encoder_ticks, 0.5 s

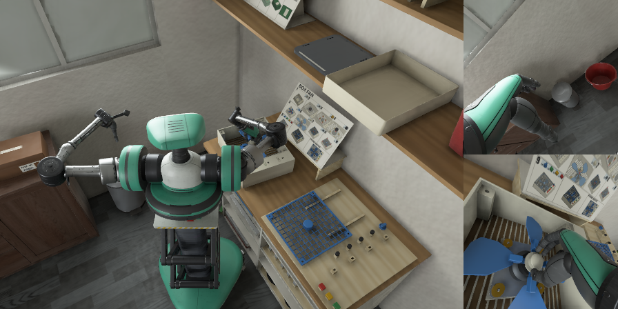R joints 92 46 -107 90 62 -97 136, 515 -318 889, 0 1 -100, 2 -100 -1, 36, tips 15 21 124, 24 72 125, 5 72 125, -9 39 63, -21 39 57. L joints 65 113 -49 136 77 -69 58, 366 405 1095, 0 0 -100, -91 -42 0, 96, tips 15 12 123, 21 -106 124, 4 -106 125, -13 -107 122, -28 -104 102. Torso joints 290. Base. Camera -842 -217 2271, 67 1 -74, 1 -100 -1
3090,2574,835,3070,2754,943,3595,36,15,21,124,24,72,125,5,72,125,-9,39,63,-21,39,57,2785,3338,1493,3597,2923,1261,2705,96,15,12,123,21,-106,124,4,-106,125,-13,-107,122,-28,-104,102,290,0,0,2048

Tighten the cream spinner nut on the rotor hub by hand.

3163,2796,737,3295,2543,1332,3082,38,15,21,124,24,73,125,6,73,125,-9,41,66,-21,39,60,2785,3338,1495,3597,2924,1260,2704,96,15,12,123,21,-106,124,4,-106,125,-13,-107,122,-28,-104,102,290,0,0,2048
